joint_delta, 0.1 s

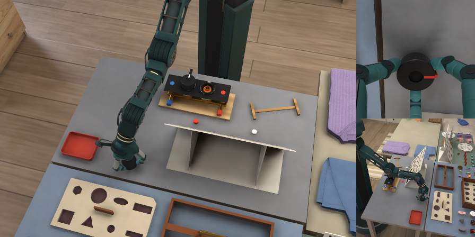R joints -32 50 43 -13 -55 -159, 613 307 37, 0 0 -100, -97 -25 0, 49, tips 0 -33 152, 29 17 152, -28 16 151. Torso joints 667. Base. Camera 807 928 1321, -30 -43 -85, -79 61 -3

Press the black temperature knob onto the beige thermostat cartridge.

R500496512501492498485t500519493i477486489m522488490 T524 B500500500
